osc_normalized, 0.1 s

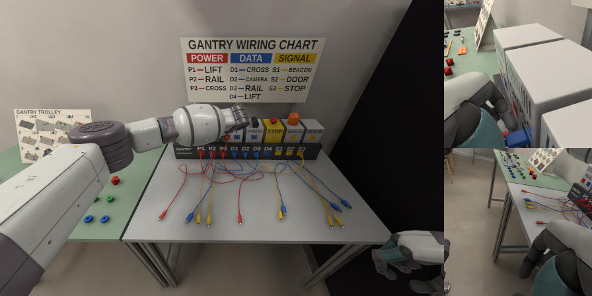R 304 -409 145, -23 13 -96, 50 87 0, 12, tips 24 36 133, 26 81 136, 8 54 93. L 896 46 136, 45 -3 -89, -5 -100 1, 13, tips 24 -34 133, 26 -81 135, 9 -54 89. Base. Head 0 37. Camera 204 0 605, 80 0 -60, 0 -100 0

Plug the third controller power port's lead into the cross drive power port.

[0.000, 0.000, 0.000, 0.000, 0.000, 0.000, 0.81, 0.000, 0.000, 0.000, 0.000, 0.000, 0.000, 0.000, 0.000, 0.000, -0.019, -0.001, 0.025, 0.000, 0.000, 0.000, 0.81, 0.000, 0.000, 0.000, 0.000, 0.000, 0.000, 0.000, 0.001, 0.006, 0.000, 0.000, 0.000, 0.000, 0.000]
